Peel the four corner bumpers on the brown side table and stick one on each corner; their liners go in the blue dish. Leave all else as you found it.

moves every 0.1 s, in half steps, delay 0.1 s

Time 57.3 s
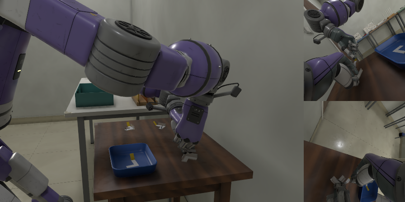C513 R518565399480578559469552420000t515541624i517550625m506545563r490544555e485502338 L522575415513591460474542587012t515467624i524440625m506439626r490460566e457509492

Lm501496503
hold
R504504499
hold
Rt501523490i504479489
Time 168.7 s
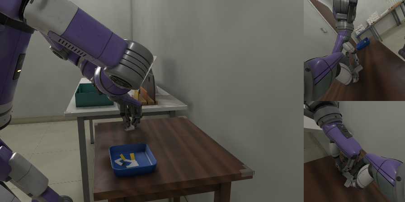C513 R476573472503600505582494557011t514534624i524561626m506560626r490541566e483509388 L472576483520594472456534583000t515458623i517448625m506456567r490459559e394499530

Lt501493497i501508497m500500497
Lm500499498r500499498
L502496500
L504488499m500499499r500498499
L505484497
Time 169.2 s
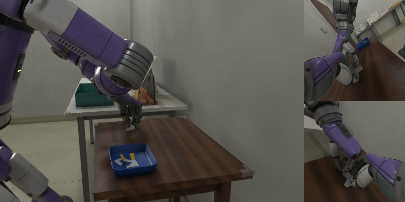C513 R476573472504600505582494557011t514534624i524560626m506560626r490541566e483509388 L472575483520594472456534583000t516459623i517448625m506455563r490458556e394499530

L505480497496500497500
L502474500
Rt507496502 L501470506496502497500t501492497i502510496
R500524498500502498500 L498466514494502497500t501490497i502513495
L493470517494500499500t501492497i502508496
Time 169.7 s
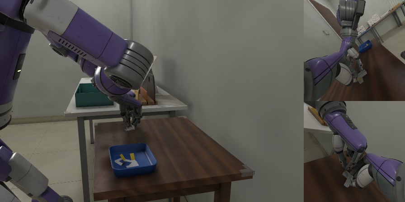C513 R476573472504600505582494557012t515534625i524560626m506560626r490541566e483509388 L472568482522593470457537582000t516457623i517450624m506455563r490456555e393496532

R500526498t507496501 L496482511
Lt501490496i502510496
Lt501489496i501512495r500501501
Rt508496501 L502502502t502488496i502513495m500500501
Lt501500502i500501501m500501512r500503511
Rt508496501
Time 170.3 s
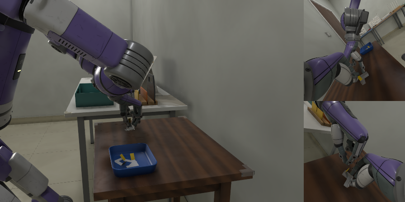C513 R476573472504600505582494557012t515533625i524560626m506560626r490541566e483509388 L471565484522592468457539582000t514458623i517448625m506455563r490457556e392492533

L501502504t501494498i500508497m500501507r500501507
Lt502482493i503520492m500500498r500500498
Lt503475488i504526487r500500497
L502502502i505525488m500500497r500500497
Lt504476489m500500497r500500497
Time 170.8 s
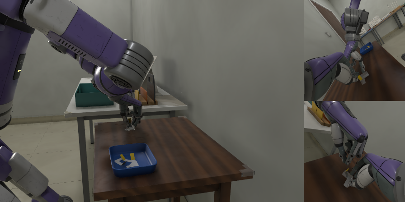C513 R476573472504600505582494557012t515533624i524560626m506560626r490541566e483509388 L471565484522592468457539582000t513458624i517449625m506457571r490460563e392492533

Li504524488m500500497
Lt505480492i504521491m500500497r500500497
Lt505483493i504518492m500500497r500499497
L502502502t505485494i503516493m500500497
Lt504490497i502509497m500499498
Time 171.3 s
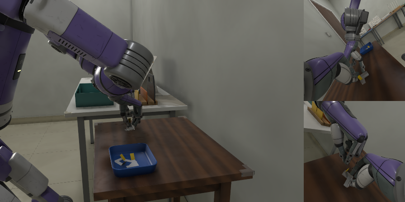C513 R476573472504600505582494557012t515533624i524560626m506560626r490541566e483509388 L471565484522592468457539582000t512458624i517450625m506456566r490459558e392492533

Lt504485495i503514494r500499499
Lm500499499r500499499
Lt502488496i500512495
Rt507497501 Lt502487495i497512495r500499499
R498518498 Lt502489496i497511495
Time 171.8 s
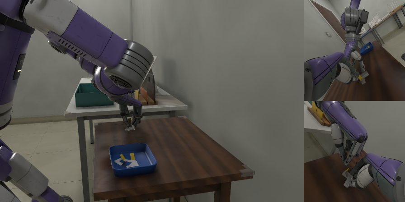C513 R476573472504600505582494557012t515533624i524560626m506560626r490541566e483509388 L471565484522592468457539582000t513457624i520449626m506455564r490458557e392492533

R498502498 L497500506504500501500t504497498i500505498m500501504r500501503
R498484500 L495500507506500503500t503505500i499496500m500502508r500503507
R498466502 L493500505506500503500t503508500i499492500m500501509r500501506
R498464500t496501500e512482500 L493498503506500503500r500501506
Rt494502500
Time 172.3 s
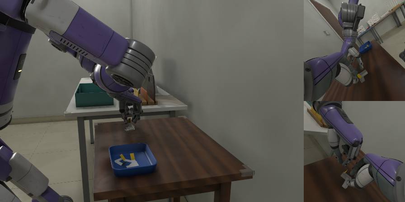C513 R476569472504600505582494556015t522530625i524560626m506560626r490541566e484508387 L470565486520594471456535583000t514463624i516444625m506457572r490459563e392490534

Rt494503499 Lm500500501r500501503
R500500500
hold
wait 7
L498500500
L498500498
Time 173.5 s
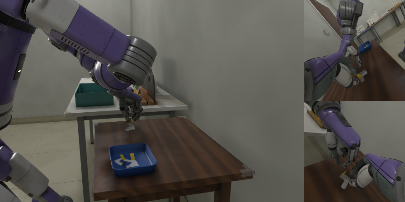C513 R476567472504600505582494556012t515534624i524560626m506560626r490541566e485506387 L470565486520594472456534583002t515465624i516441625m506457574r490460566e392489534

hold
hold
hold
R500508500503498505500 L508504489492500497500
R502516500507496507500 L516508476487500492500
R504522501507494509500 L517512472485500491500
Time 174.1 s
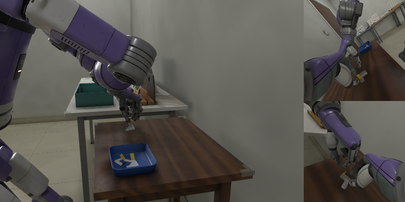C513 R475568472503600506582494557012t515534624i524560626m506560626r490541566e485507387 L470565485520593470456536582002t514465624i516441625m506457574r490460566e392490533

R504524503507494509500 L514516478487500494500
R504526503505496507500 L506522487e508530487
R500522502 L502524498m500499501e507518493
R498520502i500500499 L500524502e505514493
R498524500 L497522506500500500500
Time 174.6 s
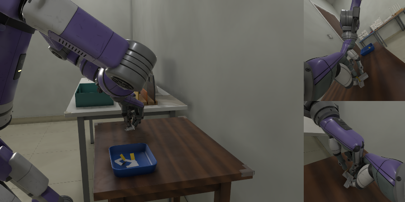C513 R476573472496599511581497559012t515534624i524560626m506560625r490541566e484509383 L473569480525589462458545579001t515465624i516441625m506457573r490460566e393499530

R498526500 Lm499499501
L502508502
Rt501502500m500499500
Rt502507499i499497500m500496499r500500498 Lm500501500
Rt502512497i499495499m500494498r500500497 L502500502t500499500i500503500
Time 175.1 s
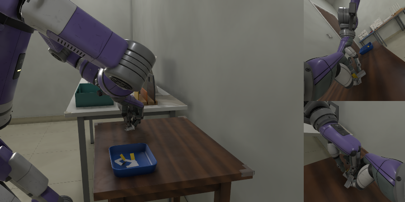C513 R476573472496599511580497559011t514534624i524560625m506560625r490541566e484509383 L473572480525589462459546579002t515465624i516441625m506456575r490460566e393501529

Rt502512496i499495498 Lt500496500i500505500
Rt503510498m500498499r500500497 L505500505
Rt502496502i501504502m500505502r500500502 Li501505500
Rt503495502m500506502 L505500505500500500500t500497501i500505500
Rt503495502i501505502 Lt500497501
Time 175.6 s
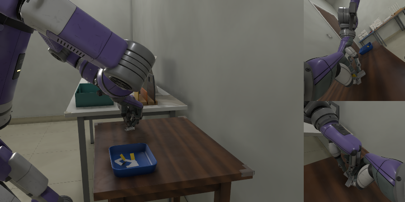C513 R475574472496599510580497560005t513537623i523558624m506556624r490541563e484509383 L472572480525589462459545579000t515462624i516446626m506457575r490460566e393501529

Rt503495502 Lt501500500
Rt504496502m500502501 Lt501489495i502510496m501500498r500500498
Ri500499500m500502501 Lt502479491i503518492m501500497r500500497
Rt504496502m500502501 Lt502479491i503515493
Rt505496502i500498499 Lt502476491i503516492m500500497r500500497
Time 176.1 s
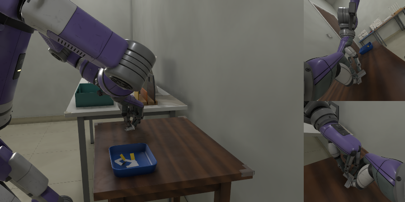C513 R476573472496599510580497560012t514534624i524563626m506560625r490541566e484509383 L473572480525589462459545579000t515462624i518452625m506457573r490460564e393501529

Rt505495502i500498499 Lt502478492i503518492m500500497r500500497
Ri500498499 Lm500500497
Lt501484494i503517493m500500497r500500497
Rt505495502 Lt501487495i502513495m500500497
Lt501486495i502512495m500500497r500499497
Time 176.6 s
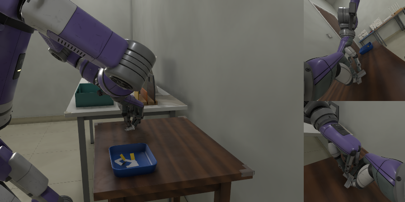C513 R476573472496599510580497560011t514534624i524560625m506560625r490541566e484509383 L473572481525589462459545579000t515460624i517451625m506457568r490460560e393501529

Rt506494501 Lm500500497
Rt506494501 Lt501484495m500500497r500499498
hold
hold
Rt506495502 Lt501486495m500499499r500499499
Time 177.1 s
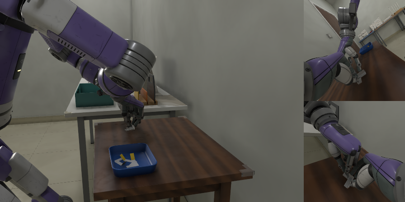C513 R476573472496599510580497560012t514533624i524560625m506560625r490541566e484509383 L473572480525589462459545579000t515460625i517450625m506457564r490459557e393501529

L501496504498500500500
Rt507495502 L499486508494500497500
L495474515492500497500t502485494i503515494m500499500r500499500
L490462523494500497500t502482493i503518493
L492466523496500497500t502480492i504521491e483480507
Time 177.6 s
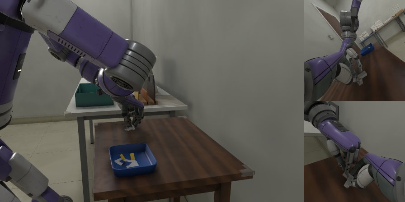C513 R476573472496599511580497560012t515534624i524560625m506561625r490541566e484509383 L472570481526588459459548578000t515459624i517449625m506456563r490458556e392500529

Rt506494502m501501500 L494484511t501493498i501507497
Lt502499500i499499500m500501504r500501504
L502502502t503500501i499497501m500501507r500502506
Rm500499500 Lt503498500m500501508r500502507
Rm499499500 Lm500500506r500501505
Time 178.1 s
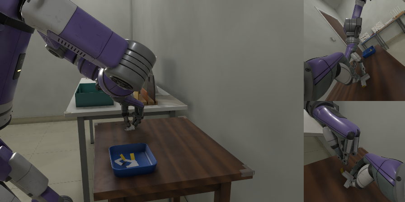C513 R476573472496599510580497560012t515534624i524560625m507561625r490541566e484509383 L471565484527587458460550577000t512461625i517451625m506456567r490458559e389497530

Lt504480492i503518492m500500501r500500501
Lt504482493i503517493m500500497r500500497
Lt504484494r500500497
Lm500500497r500500497
Lt505486495i502514494m500500497r500500497
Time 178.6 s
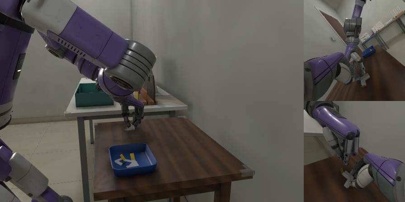C513 R476573472496599510580497560012t515534624i524560625m506561625r490541566e484509383 L471565484527587458460550577000t512457624i518450625m506456569r490459561e389497530

Lt504487495i501513495m500500497
Li500512495m500500497r500499497
Rt506493502 Lt504488496m500500497
L502502502t504500500i500499500m500499500r500499500
L501502504t504499500m500500504r500501504
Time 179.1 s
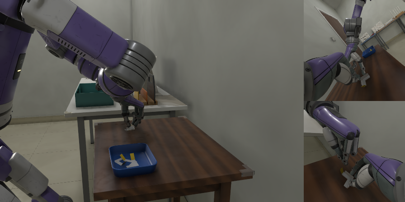C513 R476573472496599510580497560012t515534624i524560625m506561625r490541566e484509383 L471565484527587458460550577000t511459624i517452625m506456565r490458557e389497530

Lm500500507r500501506
Lm500501507r500501506
L502502502r500500504
Lm500500503r500500503
hold
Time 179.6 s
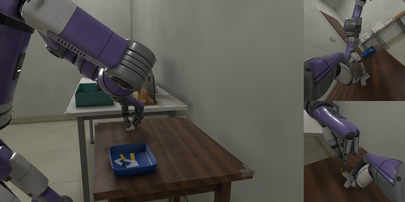C513 R476573472496599510580497560012t515533624i524560625m506561625r490541566e484509383 L471565484527587458460550577000t512461625i517451625m506457572r490459564e389497530

hold
hold
Lm500500501
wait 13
Rt506492502
Rt506492503
hold
hold
Rt506492502
hold
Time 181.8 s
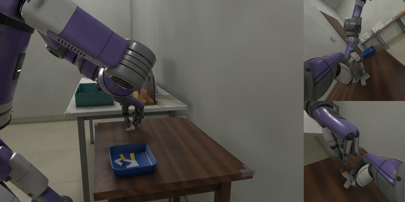C513 R476573472496599510580497560012t515533625i524560625m506560625r490541566e484509383 L471565484527587458460550577000t512461625i517451625m506456574r490459565e389497530

Rt506492501
hold
Rt505492501
Rt505493501
hold
hold
Rt504493502
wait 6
Rt503494502
hold
hold
Rt503494503
hold
hold
hold
hold
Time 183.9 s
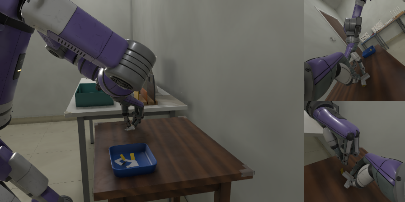C513 R476573472496599511580497560011t514534625i524560625m506561625r490541566e484509383 L471565484527587458460550577000t512461625i517451625m506456574r490459565e389497530

Rt503494501
hold
hold
Rt503493501
hold
R498526498
hold
hold
hold
hold
hold
Rt503494502
hold
hold
Rm501500500
Rt503495502
hold
hold
hold
Rm499500500
hold
hold
Rt503494502
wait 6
L502498502
L499482508499498504500i500498501
L496468511499494506500t503500500i499495501e484476507
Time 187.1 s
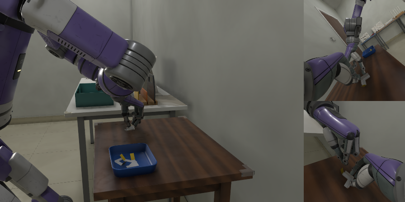C513 R476573472496599511580497560011t514534624i524560625m506561625r490541566e484509383 L471565484527587458460550577000t512461625i517451625m506456574r490459565e389497530

Rt503493502 L498468512496488513500t503503500i499492501e483476507
L501478508494482521500t502504500i499493500e489478506
L505484507493478527500
L505486505493476529500
L507488505493476529500
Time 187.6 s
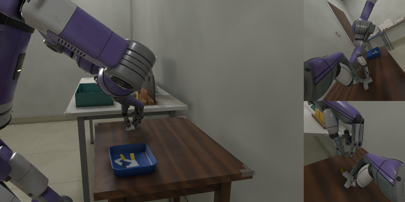C513 R476573473496599511580497560012t514534624i524560625m506561625r490541566e484509383 L470558487519589458443545569000t515464625i516442626m506456574r490459565e387490532

L507490505493474529500
L507492505493476527500
L505492505493476527500
L505490505493476527500
L507490505493476529500
